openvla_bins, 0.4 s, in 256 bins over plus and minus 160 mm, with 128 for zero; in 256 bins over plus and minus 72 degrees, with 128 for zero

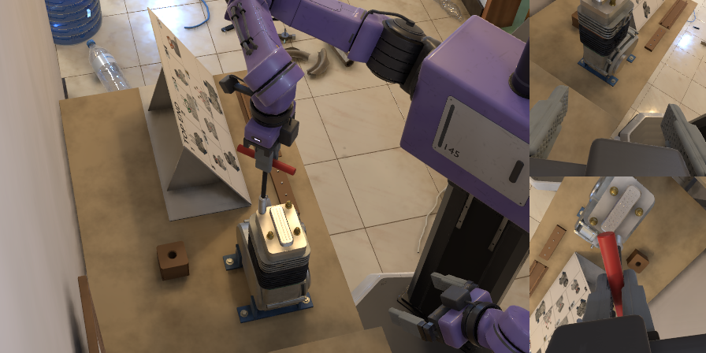R 4 -29 1445, -5 59 80, -46 70 -55, 13. L 257 205 1392, -56 -15 82, 75 -51 42, 94. Base. Camera 1592, 5 -59 -80

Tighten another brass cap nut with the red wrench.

128 129 128 125 174 190 29 128 128 128 128 128 128 255 128 128 128
